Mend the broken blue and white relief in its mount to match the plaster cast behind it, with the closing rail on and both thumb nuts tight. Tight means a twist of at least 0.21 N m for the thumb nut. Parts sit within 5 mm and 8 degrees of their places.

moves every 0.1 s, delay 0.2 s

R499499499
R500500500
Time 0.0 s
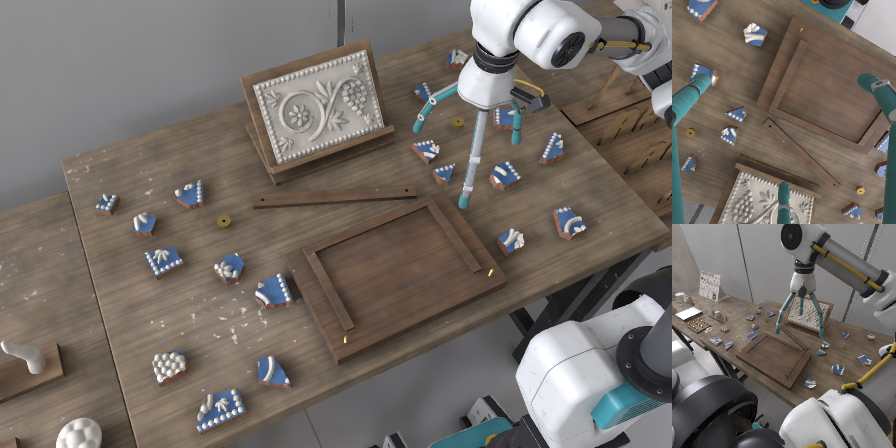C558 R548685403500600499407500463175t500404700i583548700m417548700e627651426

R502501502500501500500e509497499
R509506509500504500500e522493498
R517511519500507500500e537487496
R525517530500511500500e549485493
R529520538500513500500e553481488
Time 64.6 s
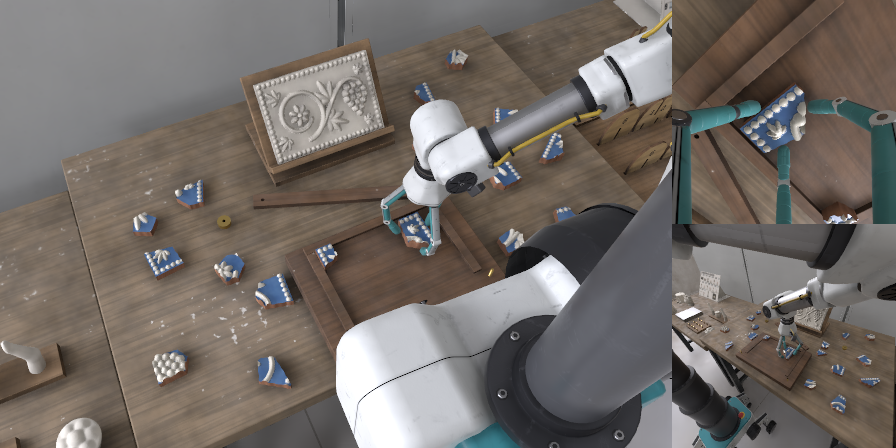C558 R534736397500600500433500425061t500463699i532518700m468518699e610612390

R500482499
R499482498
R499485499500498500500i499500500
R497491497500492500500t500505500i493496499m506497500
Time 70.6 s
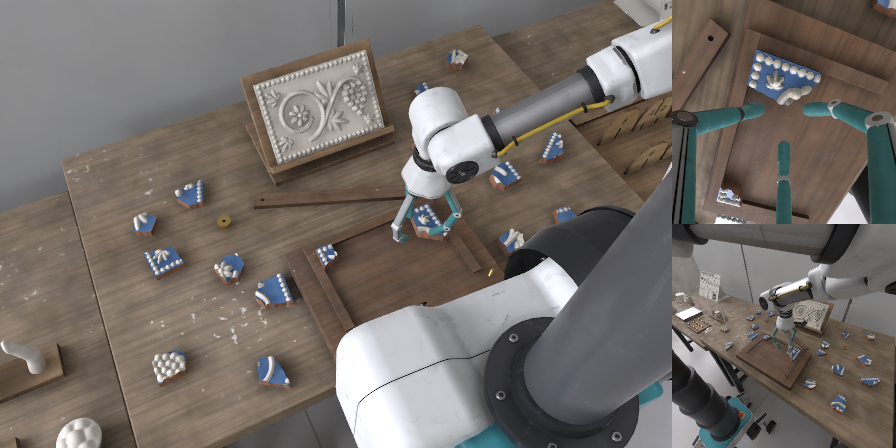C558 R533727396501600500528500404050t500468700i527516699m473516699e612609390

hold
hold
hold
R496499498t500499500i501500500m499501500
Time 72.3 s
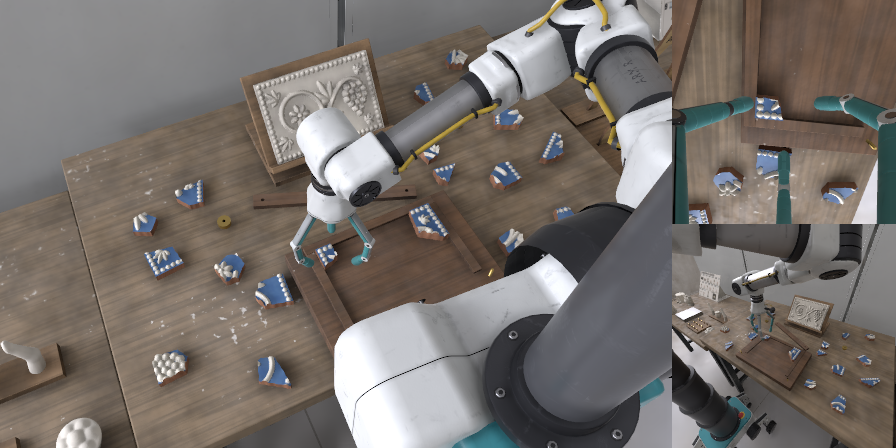C558 R491724379501600500504500400079t500454700i540523699m460523700e573617398

R447513477501509500500
R454516479501508500500
R467513485501506501500
R479508491500504501500
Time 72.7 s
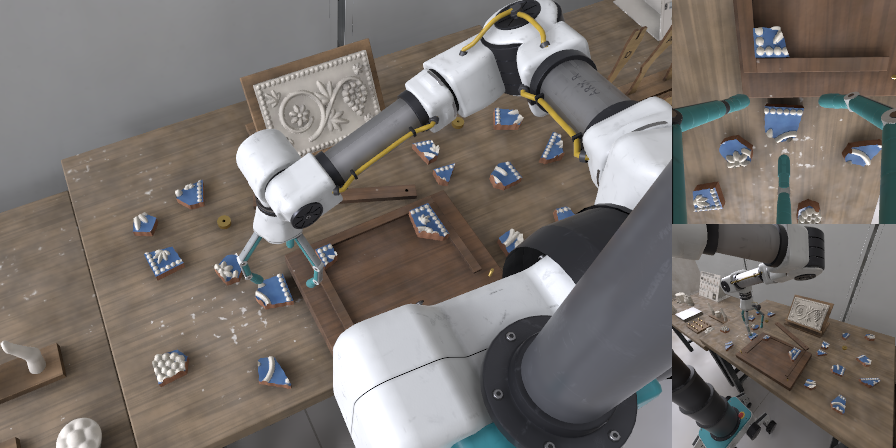C558 R471727370501600499492500400089t500449700i545525699m455526700e553623395

R491503496
hold
hold
hold
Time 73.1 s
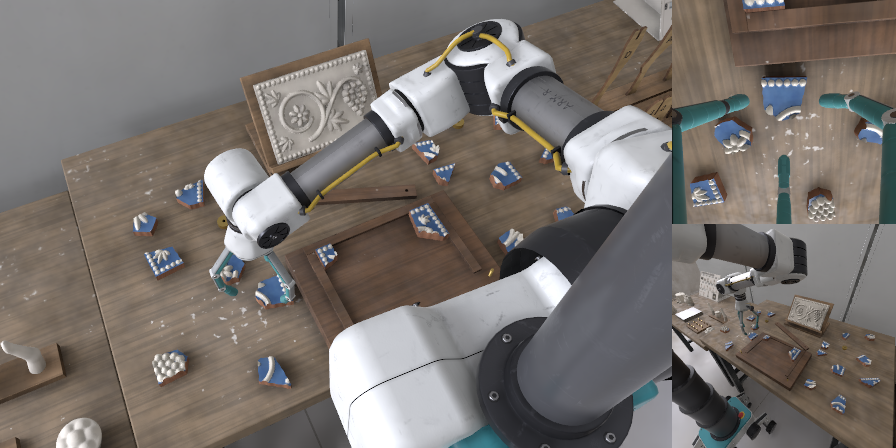C558 R462731367501600500486500401090t500449700i545526699m455526700e544627392

R500501499
R499503499i499500500m501500500
R499509500t500505500i493496500m506496500
R499514500t500501500i499499500m501499500
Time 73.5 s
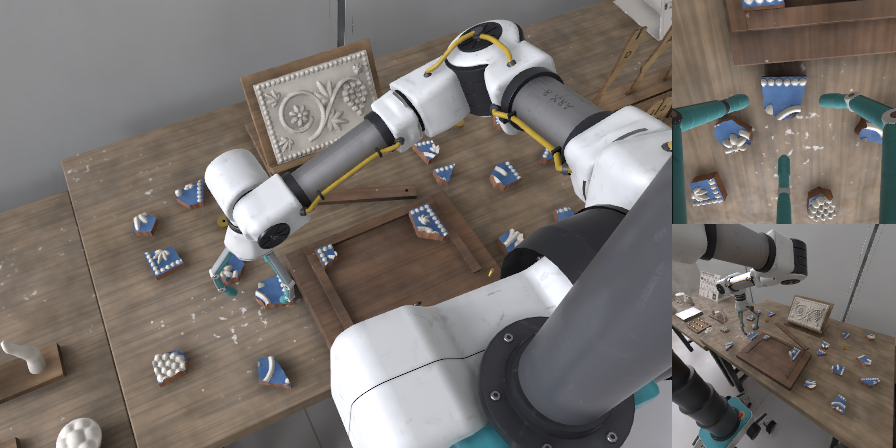C558 R462731367501600500486500401090t500449700i545526699m455526700e544627392

R500519500t500505499i495497499m505497499
R500520500t500498500i503502500m498501500
R500521499t500498500m498501500
R500520498
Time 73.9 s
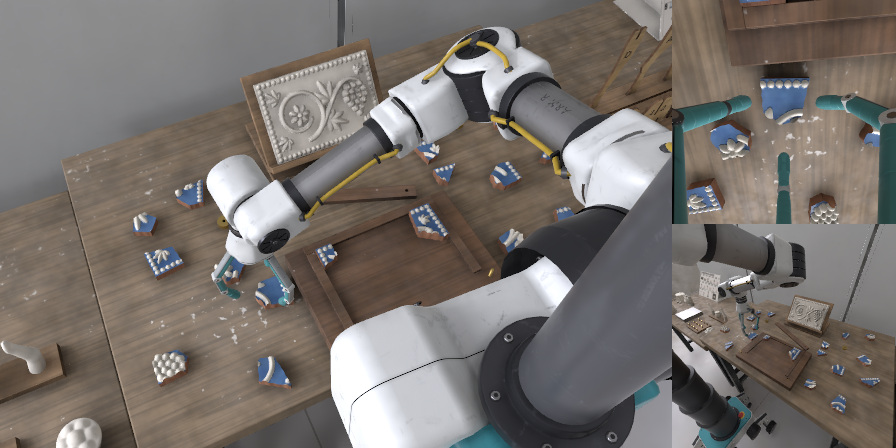C558 R462735367501600499486500401083t500452700i541524699m459524699e544630391

R500515499
R500509499
R500504499
hold
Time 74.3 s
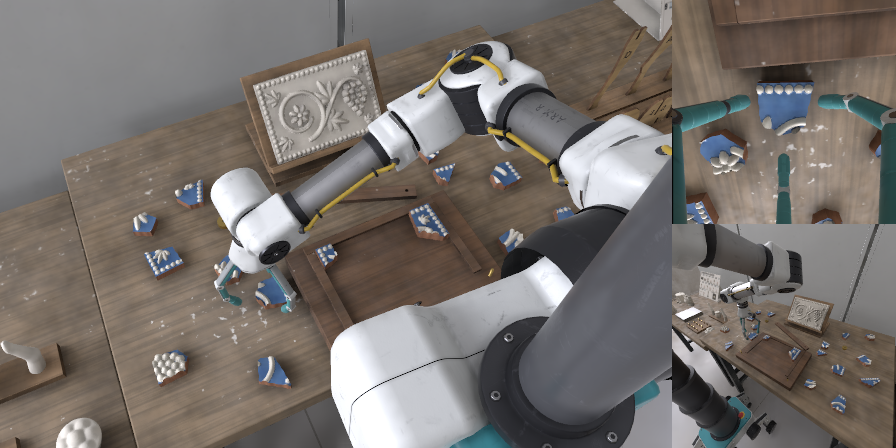C558 R462743367501600500486500401087t500450700i543525699m457525699e543634389

R499500499
Rt500503500i498499500m503499500
Rt500508500i493496500m507496500
Rt500512500i490494500m510494500
Rt500502500i497498500m503498500
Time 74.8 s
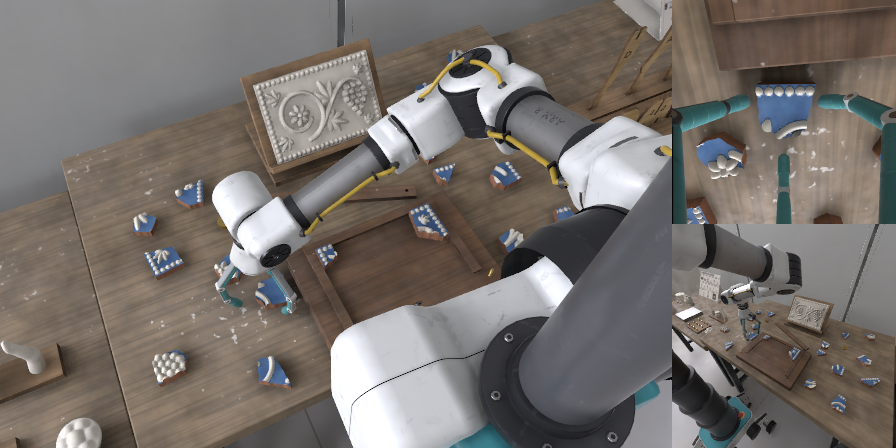C558 R462744367501600500486500401086t500450700i543525699m457525699e543634388

Rt500507499i491495499m509495499
Rt500503500i497498500m503499500
Rt500504500i496498500m504498500
Rt500506499i493495499m506496499
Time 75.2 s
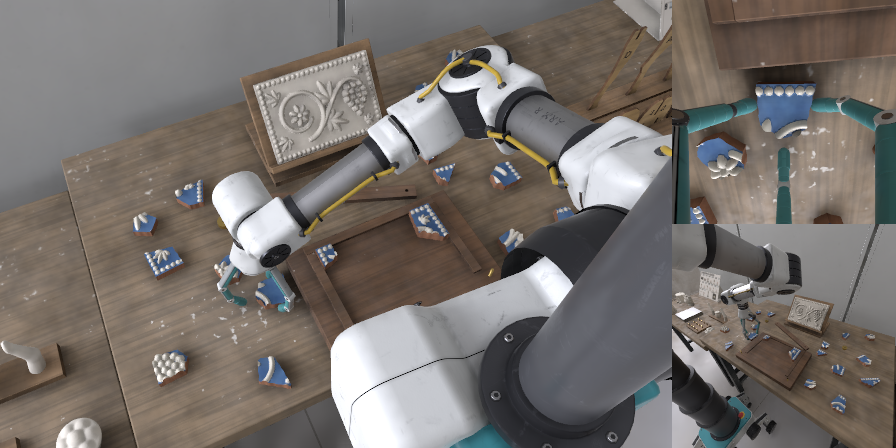C558 R462744367501600500486500401068t500459700i535520699m465520699e543634388

Rt500511497i487492497m512493497
Rt500510498m510494498
Rt500509499i490491498m505497499
Rt500506500i495490499m499501501
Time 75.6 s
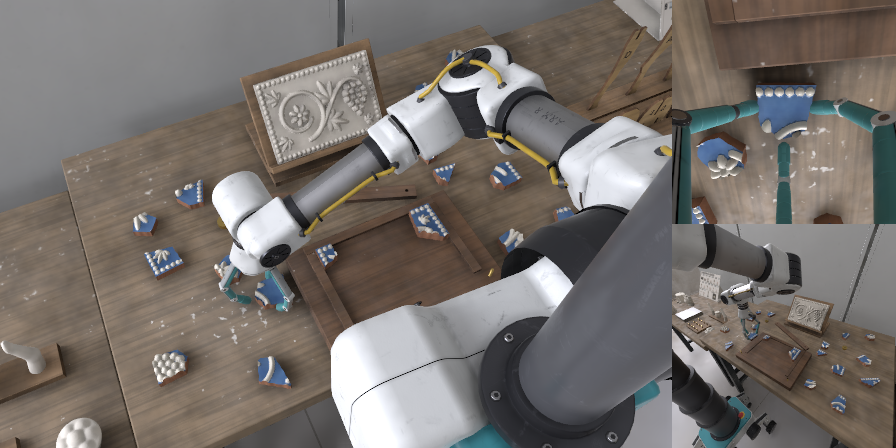C558 R462744367501600500486500401056t500463699i531521699m475515698e543634388

Rt500505500i497491499m497503501
R499499497t500504500i498492500m496504501
R497499495t500503500i498494500m496502501
R496500491i498495500m497501501
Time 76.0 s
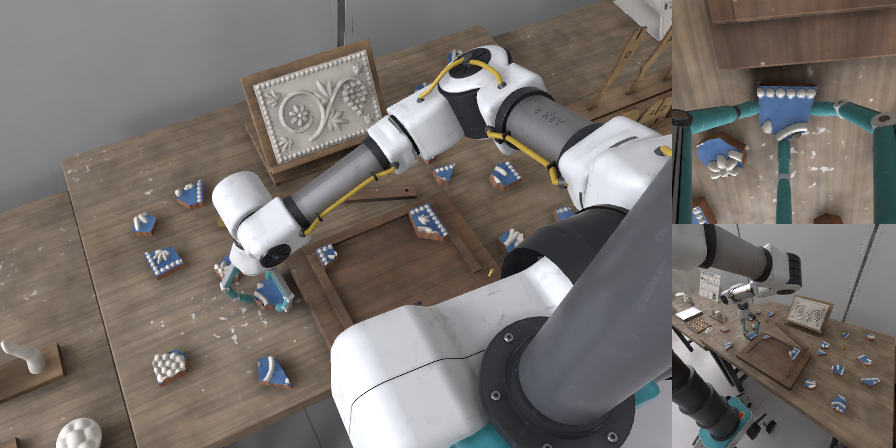C558 R462744367500600500486500401055t500464699i531521699m476514698e543634388

R494500488t500503499i498496499m497500500
R493500485i497497499m498501500e491500497
R492499483m498501500
R492499482t500503500i497498500
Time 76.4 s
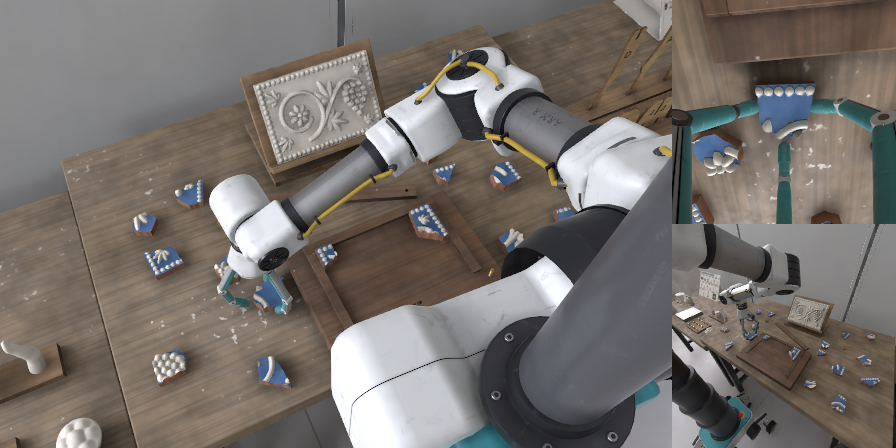C558 R461744365501600500486500401059t500463700i533519700m472516699e542635388

R493499483i496497500m500500501
R494499485t500504500i496496500m501499500
R495499488
Rt500503499m500500499
